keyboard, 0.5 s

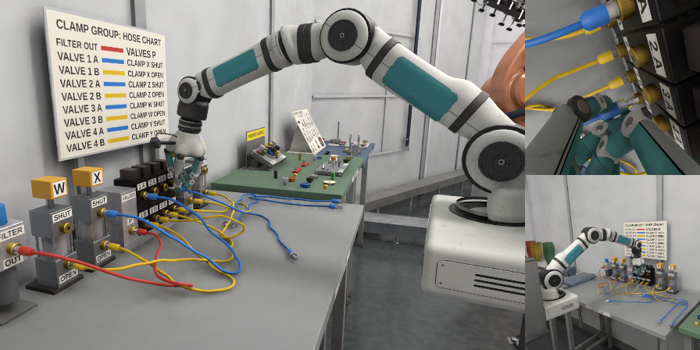R -218 258 1030, -20 98 4, 9 -2 100, 13, tips 0 -13 149, -20 6 93, 10 14 148, -9 9 144, 12 3 124. Base. Camera 393, 0 22 98, 100 -1 0

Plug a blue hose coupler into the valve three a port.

> a3 r1 w1 e1 x13
